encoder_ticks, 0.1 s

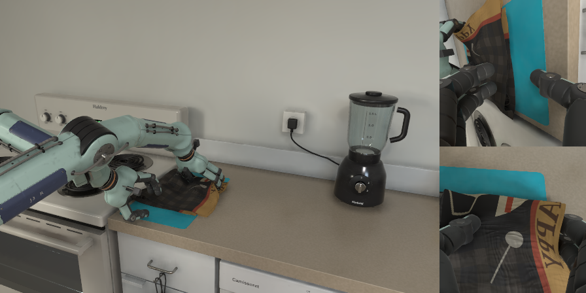R joints 8 64 1 43 -38 38 84, 948 -360 29, 62 -7 -78, -4 -100 6, 94, tips 0 -58 176, 15 57 178, -15 59 178. L joints -24 74 42 79 88 -75 -59, 672 -300 63, 73 -16 -66, -66 6 -75, 50, tips 0 37 177, 15 -35 178, -15 -36 178. Torso joints 486. Camera -138 -862 569, 88 36 -32, 38 -93 1
2139,2778,2055,2540,1620,2485,3008,94,0,-58,176,15,57,178,-15,59,178,1775,2893,2528,2943,3050,1194,1373,50,0,37,177,15,-35,178,-15,-36,178,486

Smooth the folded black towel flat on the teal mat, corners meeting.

2132,2782,2048,2534,1616,2494,3008,109,0,-70,176,15,60,178,-15,67,178,1774,2893,2528,2943,3051,1194,1373,50,0,37,176,15,-35,178,-15,-36,178,485
